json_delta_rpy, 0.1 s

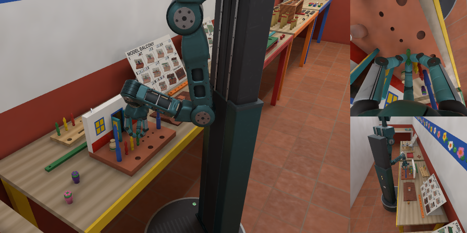R 224 -143 88, 4 0 -100, 45 89 2, 8, tips 0 -12 152, 10 6 152, -10 6 152. Base. Camera 424 821 774, -30 -79 -53, -94 35 0

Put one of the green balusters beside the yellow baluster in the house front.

{"arm": {"position": {"x": 0.0, "y": 0.0, "z": -0.4}, "grip": 0.00}}
